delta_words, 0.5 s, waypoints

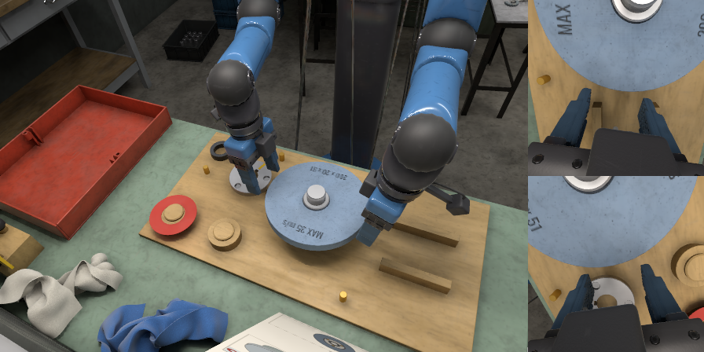R -62 584 496, 14 99 -10, -56 0 -83, 60. L 137 575 362, -14 99 10, 58 0 82, 60. Base. Camera 1526, -8 76 65, 99 10 0

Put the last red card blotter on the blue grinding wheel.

R left 67 down 5 near 12 tipaway 1 ccw 11 tipleft 2 close 20 L left 24 up 51 away 8 ccw 3 close 20 B500500500
